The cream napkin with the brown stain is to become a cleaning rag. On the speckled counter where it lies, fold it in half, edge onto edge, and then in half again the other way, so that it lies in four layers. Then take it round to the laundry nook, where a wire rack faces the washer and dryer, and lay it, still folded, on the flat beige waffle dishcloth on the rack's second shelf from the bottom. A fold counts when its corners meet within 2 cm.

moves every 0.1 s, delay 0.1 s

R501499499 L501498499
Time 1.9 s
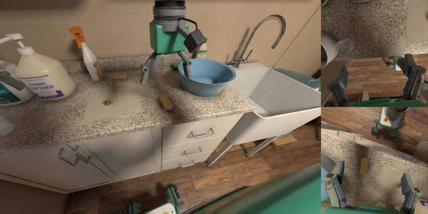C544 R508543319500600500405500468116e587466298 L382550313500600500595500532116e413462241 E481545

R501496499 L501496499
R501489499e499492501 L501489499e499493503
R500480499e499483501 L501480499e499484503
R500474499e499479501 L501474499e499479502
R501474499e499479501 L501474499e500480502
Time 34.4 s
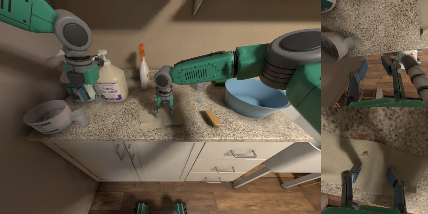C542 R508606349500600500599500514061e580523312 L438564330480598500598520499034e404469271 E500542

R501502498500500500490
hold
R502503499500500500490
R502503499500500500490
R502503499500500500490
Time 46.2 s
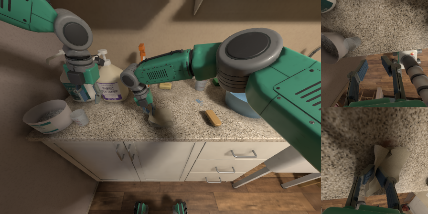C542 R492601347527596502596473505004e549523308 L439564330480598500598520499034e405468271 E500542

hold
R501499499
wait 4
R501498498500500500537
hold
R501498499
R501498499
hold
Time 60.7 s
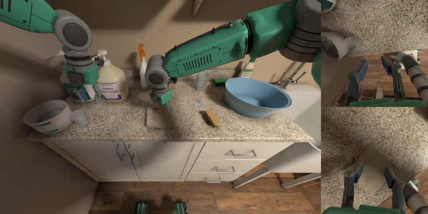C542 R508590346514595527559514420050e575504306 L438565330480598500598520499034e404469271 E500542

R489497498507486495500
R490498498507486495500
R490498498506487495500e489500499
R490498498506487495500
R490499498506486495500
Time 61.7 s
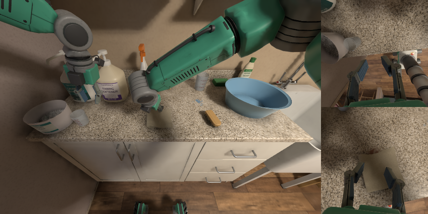C542 R496589345509583554593512465050e562499302 L438565330480598500598520499034e405469271 E500542

R490499497506486495500
R489499497506486495500
R489500497506486495500
R489500498507486495500
R490500498506487495500e493502499
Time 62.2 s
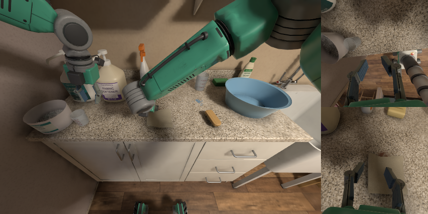C542 R489589344502576565600504492050e557498300 L438564330480598500598520499034e405469271 E500542

R494499498503492497500
R499499499501497499500
hold
hold
R504512500501501501500
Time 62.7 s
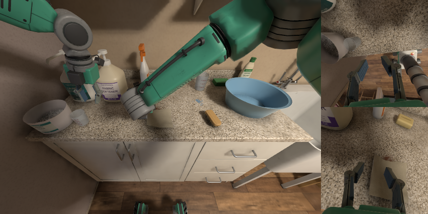C542 R486589344497572569600499505050e555498300 L438564330480598500598520499034e405468271 E500542

R507524502501502501500
R506526502e495520509
R504521501500501500500
R503515499
R502510498
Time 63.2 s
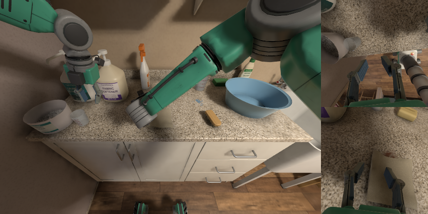C542 R488600345498572569600500503050e553504302 L438564330480598500598520499034e405468271 E500542

R501507499
R500504499
R501501499
hold
R501500499500500501487
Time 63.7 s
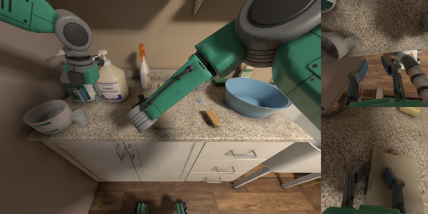C542 R488604345498572570600500503050e551507303 L438564330480598500598520499034e405469271 E500542

hold
hold
hold
R501501499500500500488
R502501499
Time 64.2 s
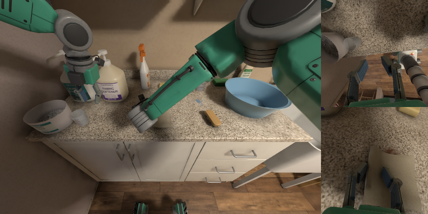C542 R488604345498572570600500503033e551507303 L438564330480598500598520499034e405469272 E500542

R503501499500500501490
R505501499499500501490
R505501499499500501492
R506501499500500500492
R506500499500500500500
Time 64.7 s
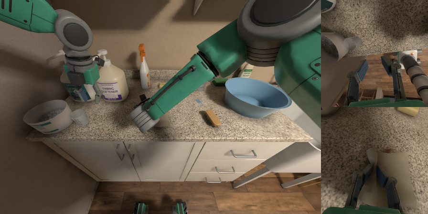C542 R490604345498571570600500503006e552506303 L438564330480598500598520499034e405469272 E500542

R505500499
R504500499
hold
hold
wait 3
R503494499e506501502
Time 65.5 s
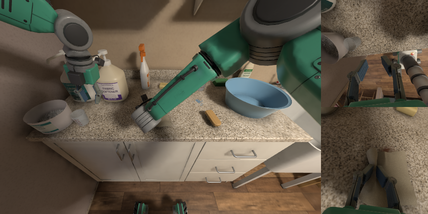C542 R491604345498571570600500503006e553506303 L439564330480598500598520499034e405469271 E500542

R504487499e508495500
R506481499500500500495
R507479499
R508478499
R510477499
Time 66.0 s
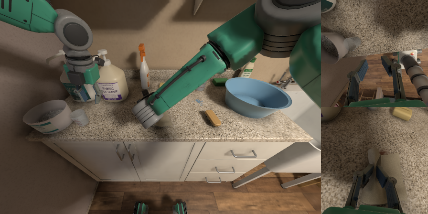C542 R493598345498572570600500503005e557501302 L439564330480598500598520499034e405469271 E500542

R513474499e518485495
R516470500e522483494
R520466500e526479491
R524466500e528479489
R525470499
